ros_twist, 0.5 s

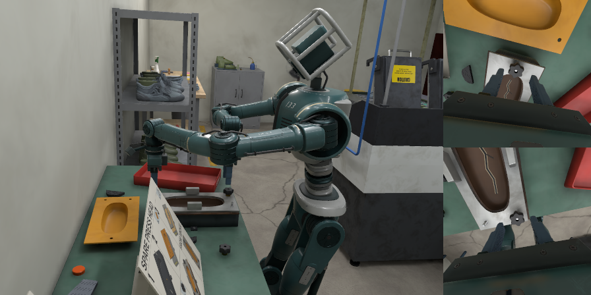R 323 30 145, 0 -1 -100, 13 -99 1, 54. L 583 109 139, 1 0 -100, 19 -98 0, 54. Base. Camera 379 1345 697, -2 -95 -31, -100 0 6

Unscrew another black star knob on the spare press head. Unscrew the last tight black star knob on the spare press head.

right_twist: {linear: {x: -0.008, y: 0.001, z: -0.027}, angular: {x: 0.00, y: 0.00, z: 0.00}}
right_gripper: {position: 0.054}
left_twist: {linear: {x: -0.005, y: 0.001, z: -0.024}, angular: {x: -0.01, y: 0.00, z: -0.07}}
left_gripper: {position: 0.054}
cmd_vel: {linear: {x: 0.000, y: 0.000}, angular: {z: 0.000}}
